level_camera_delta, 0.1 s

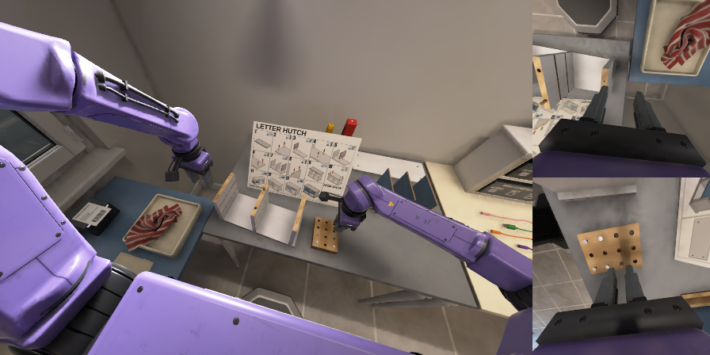R 257 604 256, -1 100 -1, 25 1 97, 18. L -209 465 350, 0 100 1, -93 0 37, 46. Base. Head 14 52. Camera 694, 0 79 62, 100 0 0

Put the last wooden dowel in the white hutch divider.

R500535500500500500500 L500500500 B500500500
